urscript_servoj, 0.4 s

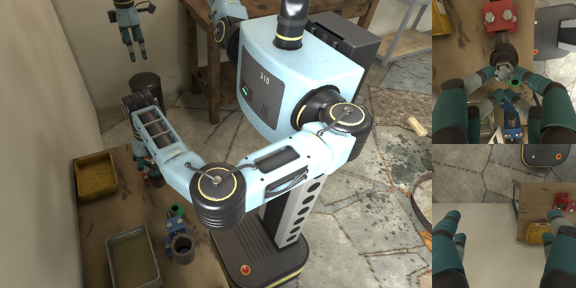R joints 19 121 -7 114 -58 91 107, 353 -407 334, 0 0 -100, 0 100 0, 112, tips 19 -66 131, 19 66 131, -19 66 131, -19 -66 131. L joints 85 11 -89 94 -95 91 -106, 414 -38 153, 0 0 -100, -99 14 0, 20, tips 18 18 130, 19 -18 131, -19 -5 131, -19 6 131. Torso joints 732. Base. Camera 457 494 778, -28 -63 -72, -91 41 0
servoj([0.3305, 2.1035, -0.1178, 1.9943, -1.0107, 1.5800, 1.8747]) # right
rq_move(0) # right
set_thumb([0.019, -0.066, 0.131]) # right
set_index([0.019, 0.066, 0.131]) # right
set_middle([-0.019, 0.066, 0.131]) # right
set_ring([-0.019, -0.066, 0.131]) # right
servoj([1.4753, 0.1913, -1.5477, 1.6330, -1.6661, 1.5828, -1.8448]) # left
rq_move(209) # left
set_thumb([0.018, 0.018, 0.130]) # left
set_index([0.019, -0.018, 0.131]) # left
set_middle([-0.019, -0.005, 0.131]) # left
set_ring([-0.019, 0.006, 0.131]) # left
set_torso([0.732])
set_base([0.000, 0.000, 0.0000])

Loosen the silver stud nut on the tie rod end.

servoj([0.3336, 2.1041, -0.1183, 1.9935, -1.0095, 1.5821, 1.8737]) # right
servoj([1.4502, 0.1929, -1.5211, 1.6684, -1.6855, 1.6112, -1.3162]) # left
rq_move(243) # left
set_thumb([0.018, 0.012, 0.128]) # left
set_index([0.019, -0.005, 0.127]) # left
set_middle([-0.019, 0.009, 0.124]) # left
set_ring([-0.019, -0.008, 0.124]) # left
set_torso([0.731])
set_base([0.000, 0.000, -0.0002])
